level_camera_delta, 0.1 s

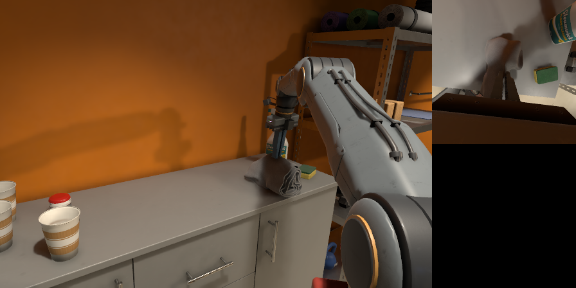R 254 358 1098, -4 99 15, 83 -6 56, 7. Camera 1349, 1 28 96, 100 -3 0

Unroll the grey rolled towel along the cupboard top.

R497470499502500497497
